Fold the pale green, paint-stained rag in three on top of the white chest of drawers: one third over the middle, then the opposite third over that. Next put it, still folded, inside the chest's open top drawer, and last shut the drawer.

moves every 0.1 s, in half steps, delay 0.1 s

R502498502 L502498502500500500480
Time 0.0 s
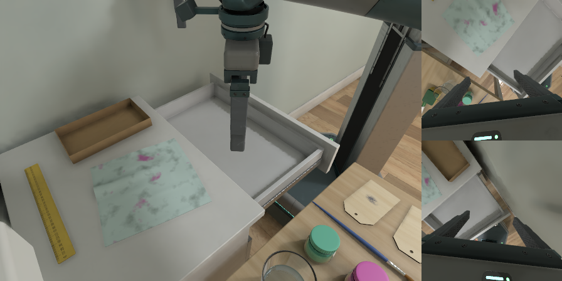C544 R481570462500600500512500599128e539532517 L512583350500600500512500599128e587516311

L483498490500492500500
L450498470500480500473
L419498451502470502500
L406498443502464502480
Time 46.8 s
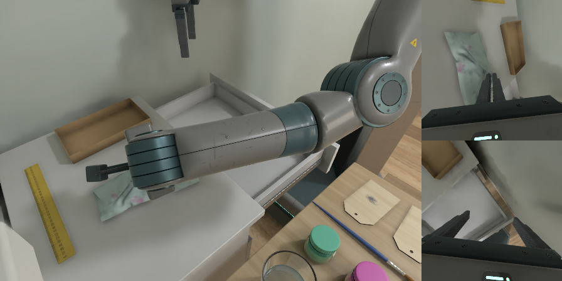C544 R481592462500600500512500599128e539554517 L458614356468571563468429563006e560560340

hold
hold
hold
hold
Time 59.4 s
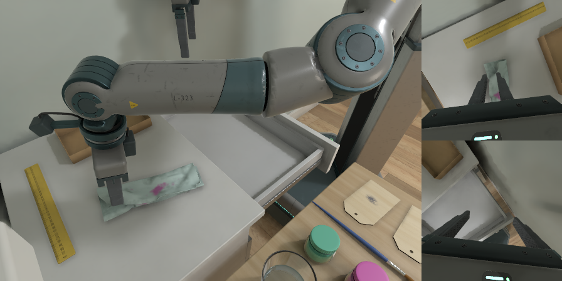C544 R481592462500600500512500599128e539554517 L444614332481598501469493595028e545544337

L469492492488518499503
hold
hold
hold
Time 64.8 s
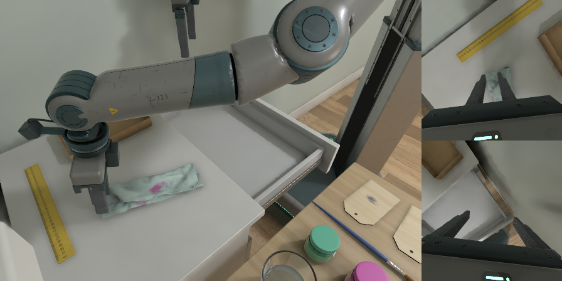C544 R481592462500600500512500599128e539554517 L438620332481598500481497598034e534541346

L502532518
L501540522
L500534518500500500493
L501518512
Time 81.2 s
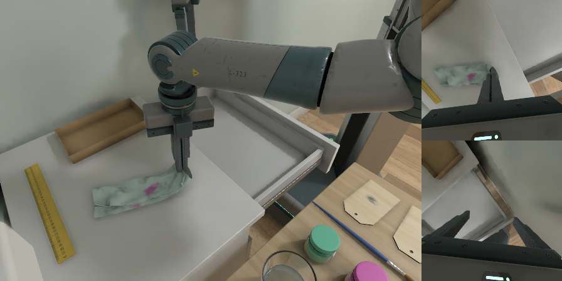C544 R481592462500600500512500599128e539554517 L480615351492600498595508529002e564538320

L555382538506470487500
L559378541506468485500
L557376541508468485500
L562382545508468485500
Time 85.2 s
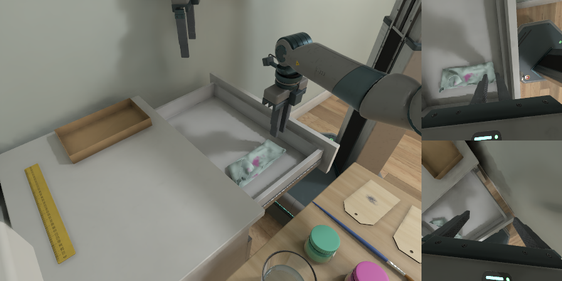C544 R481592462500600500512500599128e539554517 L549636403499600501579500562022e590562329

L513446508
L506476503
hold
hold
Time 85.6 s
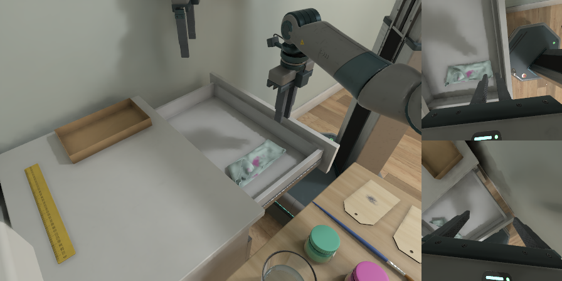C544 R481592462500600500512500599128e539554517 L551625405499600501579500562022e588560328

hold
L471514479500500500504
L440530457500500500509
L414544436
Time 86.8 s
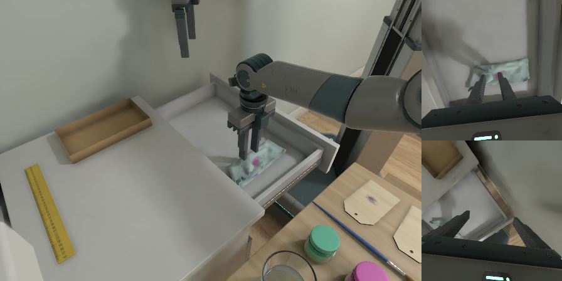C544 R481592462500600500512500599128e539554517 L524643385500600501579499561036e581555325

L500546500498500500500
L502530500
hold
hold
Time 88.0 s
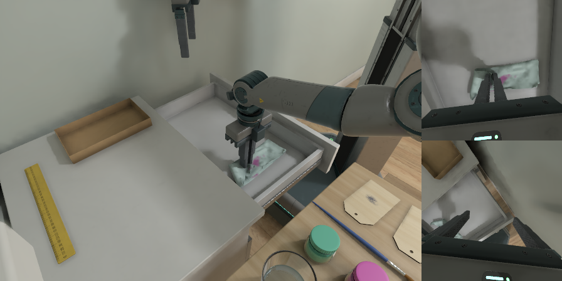C544 R481592462500600500512500599128e539554517 L523652384500600500579500562010e582559328

L502498500500500500497
hold
hold
hold
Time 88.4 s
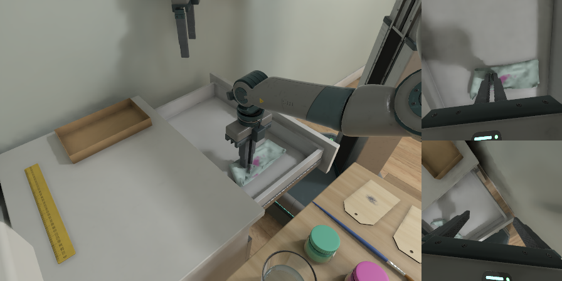C544 R481592462500600500512500599128e539554517 L523652384500600500579500562010e582559328

L502498502500500500495
L502498502500500500495
hold
hold
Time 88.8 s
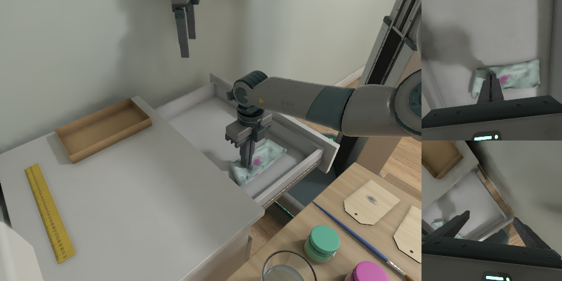C544 R481592462500600500512500599128e539554517 L523652384500600501579499562003e582559328

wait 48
L500496500
L492484499503500496500
L483470496509500489500
L477458493512500484500
L477456493514500482500
L483468494510500487500
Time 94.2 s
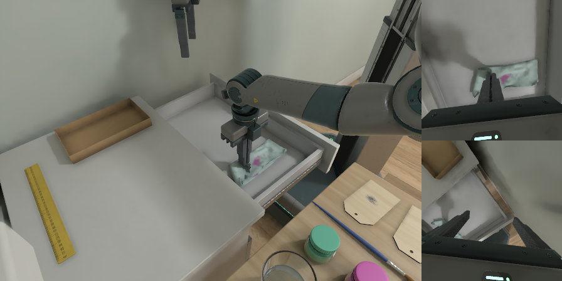C544 R481592462500600500512500599128e539554517 L521649383505600504579494561003e579557328

L492480497
hold
hold
hold
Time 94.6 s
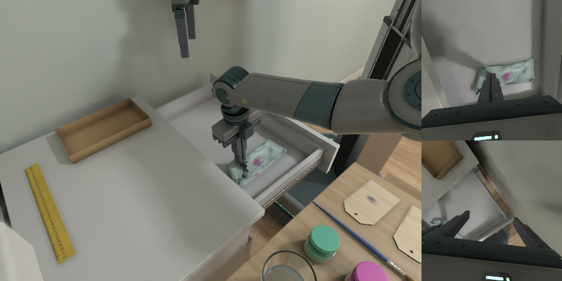C544 R481592462500600500512500599128e539554517 L518645382511599509578486561003e576555327

hold
L487494496502500498500
L473488491
L460484485504500498500
L456488483502500498500
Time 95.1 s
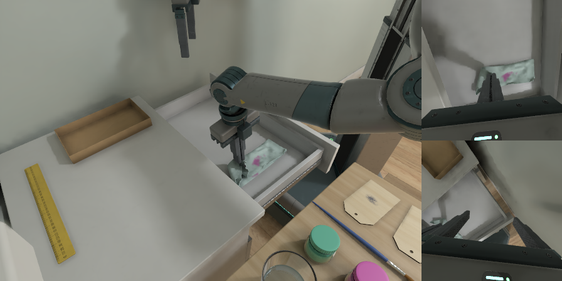C544 R481592462500600500512500599128e539554517 L517644382512599509578485561003e575554327

L453498480497500504500
L453510478489500511500
L459520477486500518500
L465528478484500520500
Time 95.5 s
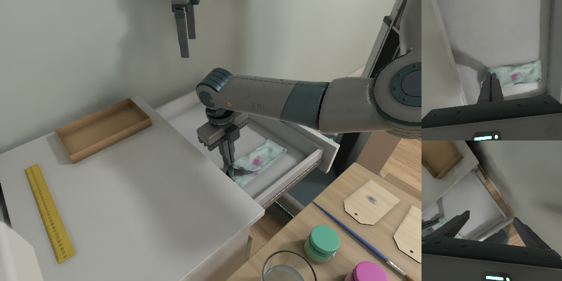C544 R481592462500600500512500599128e539554517 L509644378510599508578487561003e571554329

L472532481484500520500
L478534487484500520500
L485524492
L496512497493500509500
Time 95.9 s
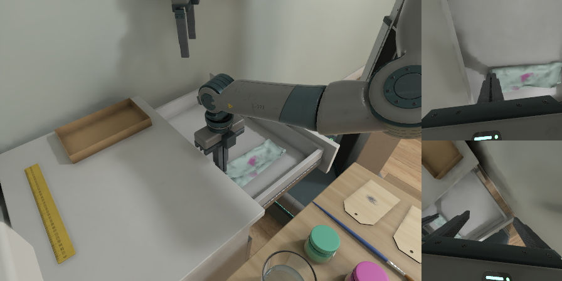C544 R481592462500600500512500599128e539554517 L503649375500600500579500562003e571556330

hold
L502498502
hold
hold
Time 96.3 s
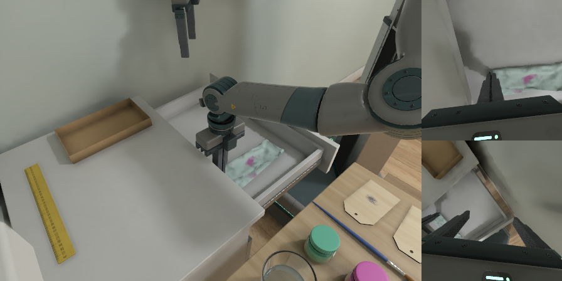C544 R481592462500600500512500599128e539554517 L502651374496600497579505562003e572557331

L511494493502500498500
L520492483
L527498475502500498500
L525506473
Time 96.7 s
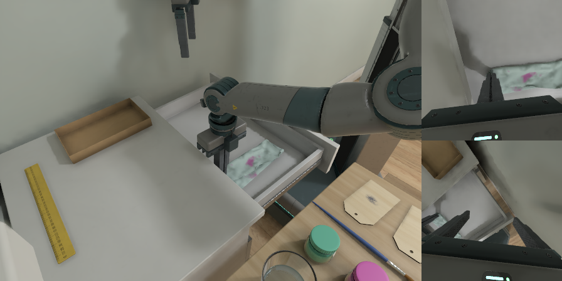C544 R481592462500600500512500599128e539554517 L504650373497600498579504562003e573556330

L520508481
L509504489500500500513
hold
L502498500
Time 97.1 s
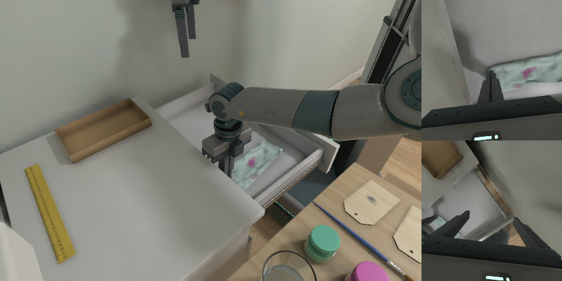C544 R481592462500600500512500599128e539554517 L507652370497600498579504561015e575555327

hold
L502492502
L504468503
L509442509
L523424523500500500503
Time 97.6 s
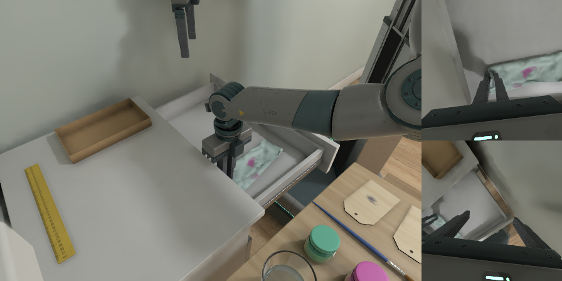C544 R481592462500600500512500599128e539554517 L507651370497600498579503561016e575554327

L541422541
L565434567502500498500
L581446585
L593454597
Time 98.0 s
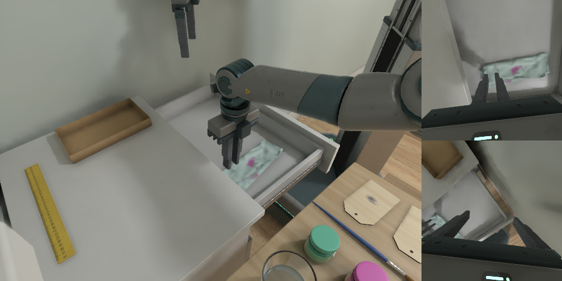C544 R481592462500600500512500599128e539554517 L512639375497600498579504562019e577551323

L595458601502500498500
L597458603501500496500
L595458603
L595458601501500496500
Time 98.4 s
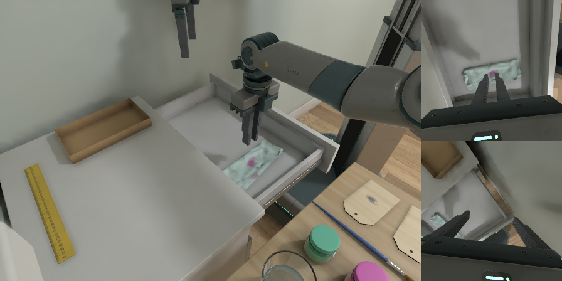C544 R481592462500600500512500599128e539554517 L527631391498600499579502562019e580554325

L590460596
L567472568502500498500
L537484538
hold
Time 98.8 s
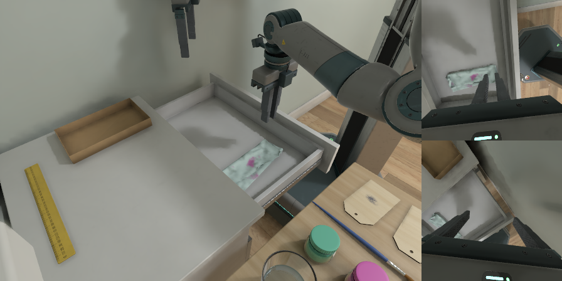C544 R481592462500600500512500599128e539554517 L542625407499600500579501562019e581562332

hold
hold
hold
L533500536500500500492
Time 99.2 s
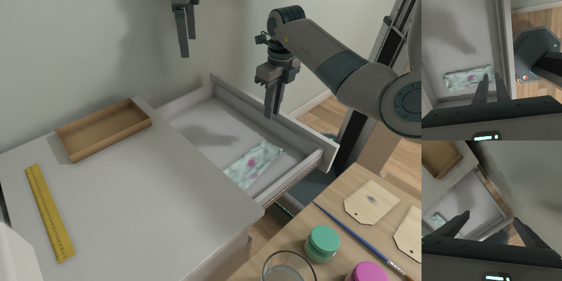C544 R481592461500600500512500599128e539554517 L543625408500600500579500562019e581563333

L563502571500500500487
L589504602
L591510604500500500495
L577540587
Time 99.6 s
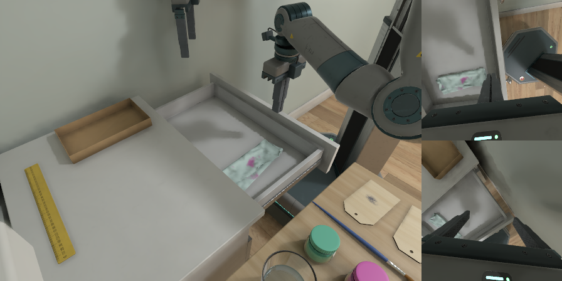C544 R481592462500600500512500599128e539554517 L551625417500600500579500562002e583569339

L556576560
L523602527
L498604500
L469574476
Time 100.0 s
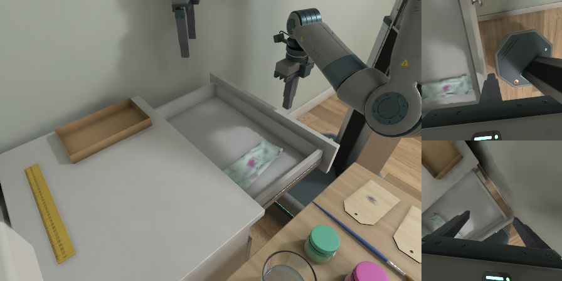C544 R481592462500600500512500599128e539554516 L561635429500600500579500562000e589577349

L451540460500500502500
L433514446497500506500
L420506435490500513500
L404506423484500520500
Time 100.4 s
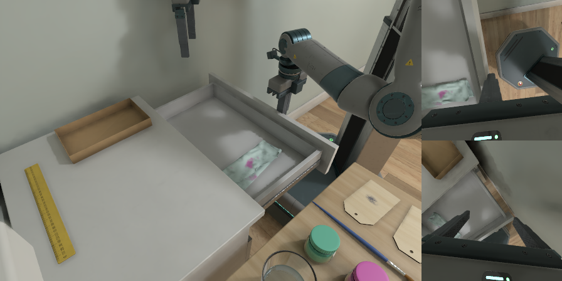C544 R481592462500600500512500599128e539554516 L555644424500600500579500561000e588575346

L397506420479500527500
L395506416477500529500
L393506416476500531500
L395502416478500531500
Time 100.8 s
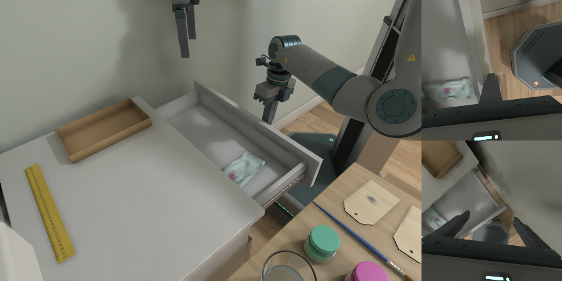C544 R481592462500600500512500599128e539554516 L539645412488599490578516561000e584571342

L395498418478500531500
L397496418477500529500
L397494418475500529500
L397494420475500529500
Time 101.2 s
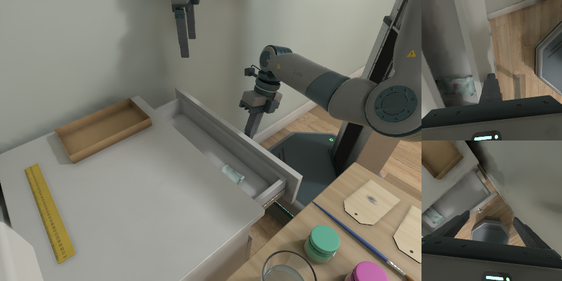C544 R481592462500600500512500599128e539554516 L522646398471593478574536557000e581568339

L400492424477500529500
L413492434483500522500
L431492446490500515500
L446494456
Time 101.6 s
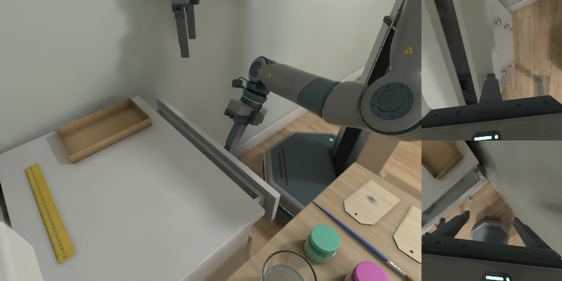C544 R481592462500600500512500599128e539554517 L505646385458584467566554552000e578566338

L455496463
L457496465
L460496467498500500500
L460496467
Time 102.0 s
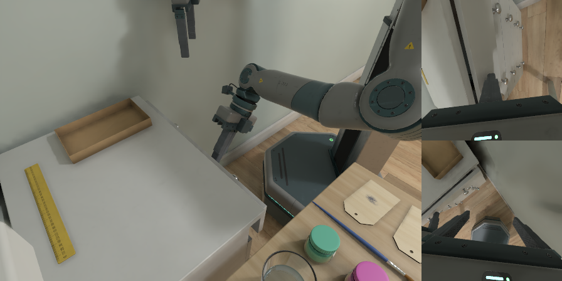C544 R481592462500600500512500599128e539554517 L497645378455582466565557551000e575564337

L462496468
L473496479
L491496493500500500520
L513480510500500500500
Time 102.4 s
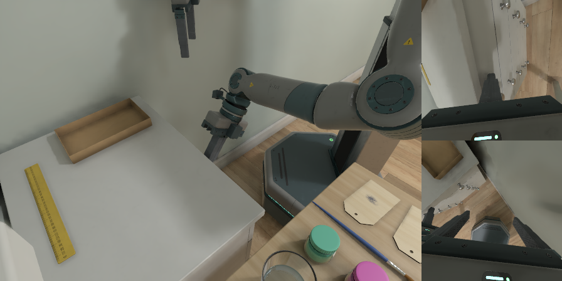C544 R481592462500600500512500599128e539554517 L490645373455582465565557551000e573562336

L523452519500500500526
L540432533502500498500e500486484
R504498501 L549422538503500496522
L565436551505500493500
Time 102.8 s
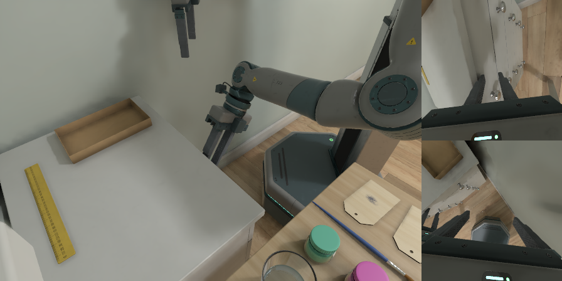C544 R481592462500600500512500599128e539554517 L494641376457584467566555552040e573561334

R504496503 L558428545503500496500
L549454536
hold
L511494507500500498500
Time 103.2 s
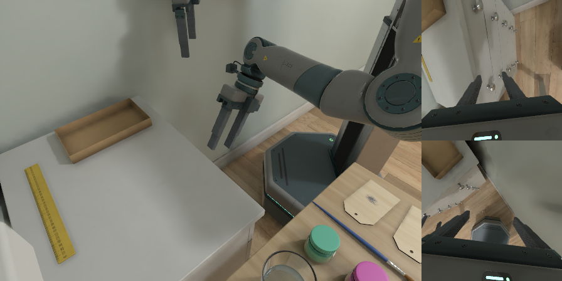C544 R481592462500600500512500599128e539554517 L504631384460586469568551553060e574560333

hold
hold
hold
hold
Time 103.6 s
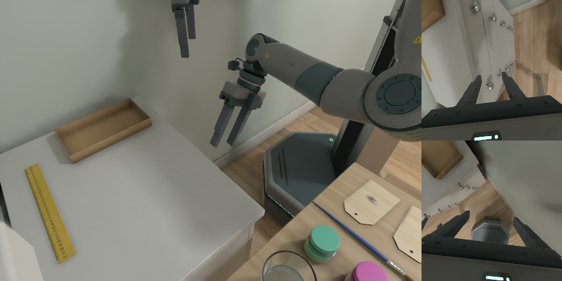C544 R481592462500600500512500599128e539554517 L505630384461587469568550553060e574560333

hold
hold
hold
hold
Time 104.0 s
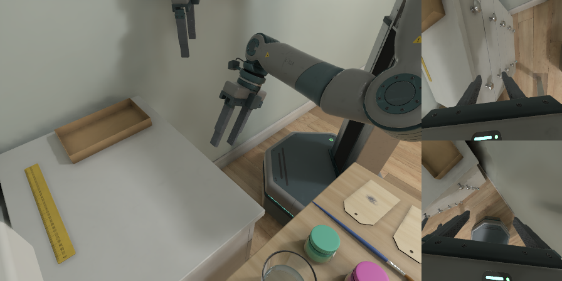C544 R481592462500600500512500599128e539554517 L505630384461587469568550553060e574560333

hold
hold
hold
hold
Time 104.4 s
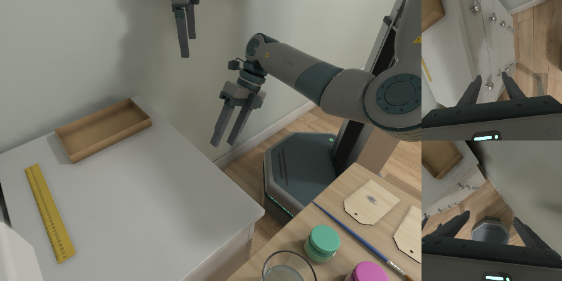C544 R481592462500600500512500599128e539554517 L505630384461587469568550553060e574560333

done
